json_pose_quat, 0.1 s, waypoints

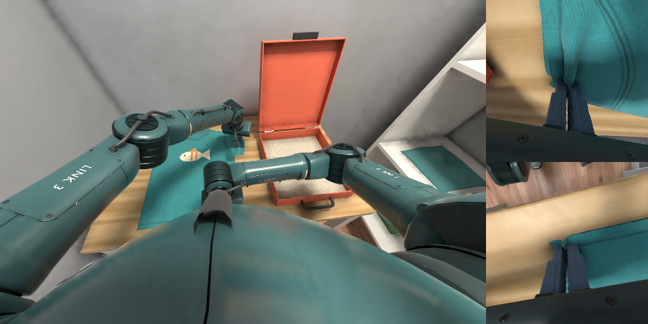R 299 20 15, 0 0 -100, 0 100 0, 5. L 629 -62 17, 36 -13 -92, 34 94 0, 4. Base. Camera 102 -10 533, 60 -8 -80, -13 -99 0
{"right": {"position": [0.299, 0.020, 0.015], "rotation": [0.002, 0.002, 1.000, -0.002], "gripper": 0.005}, "left": {"position": [0.629, -0.062, 0.017], "rotation": [0.191, 0.168, 0.966, -0.035], "gripper": 0.004}, "base": [0.000, 0.000, 0.000]}

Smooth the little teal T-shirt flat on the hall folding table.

{"right": {"position": [0.301, 0.022, 0.023], "rotation": [0.000, 0.000, 1.000, 0.000], "gripper": 0.006}, "left": {"position": [0.629, -0.062, 0.037], "rotation": [0.187, 0.172, 0.967, -0.033], "gripper": 0.005}}
